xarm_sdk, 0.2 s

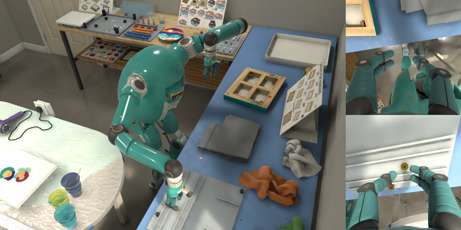R 533 -521 869, -1 0 -100, 9 -100 0, 28, tips 0 -23 145, 12 22 147, -12 22 146. L 293 137 1052, 0 1 -100, -1 -100 -1, 40, tips 0 29 146, 12 -28 147, -12 -28 147. Base. Camera 1012 -1059 2027, -48 57 -67, 80 60 -7
right.set_servo_cartesian([532.8, -521.3, 868.7, -180.0, 0.4, 5.0])
right.set_gripper_position(188)
right.move_thumb(0.0, -23.0, 145.4)
right.move_index(11.5, 21.8, 146.7)
right.move_middle(-11.5, 22.3, 146.5)
left.set_servo_cartesian([293.4, 137.4, 1052.2, -179.6, -0.3, -0.4])
left.set_gripper_position(269)
left.move_thumb(0.0, 29.1, 145.7)
left.move_index(11.5, -27.9, 146.6)
left.move_middle(-11.5, -27.9, 146.6)
base.move(0.0, 0.0, 0.0)

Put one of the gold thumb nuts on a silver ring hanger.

right.set_servo_cartesian([532.6, -521.4, 868.6, -179.8, 0.4, 5.6])
right.set_gripper_position(189)
right.move_thumb(0.0, -23.2, 145.8)
right.move_index(11.5, 22.2, 146.8)
right.move_middle(-11.5, 22.8, 146.9)
left.set_gripper_position(272)
left.move_thumb(0.0, 29.0, 145.7)
left.move_index(11.5, -27.6, 147.0)
left.move_middle(-11.5, -27.6, 147.0)
